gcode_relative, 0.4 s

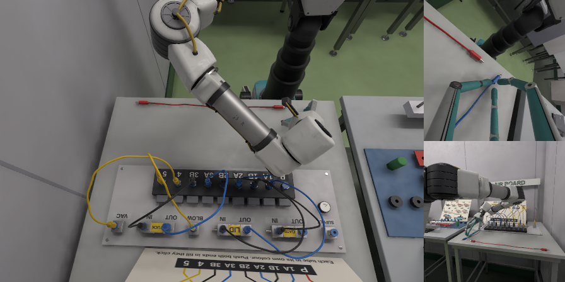R 388 -83 29, -61 35 -71, 11 93 36, 16, tips 0 -14 200, 12 7 200, -12 7 199. Base. Camera 762 -381 654, -43 0 -90, 3 100 -1

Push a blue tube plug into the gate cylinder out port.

G91 G1 X0.8 Y-1.3 Z-8.8 A0.0 B0.0 C0.0 S15.7
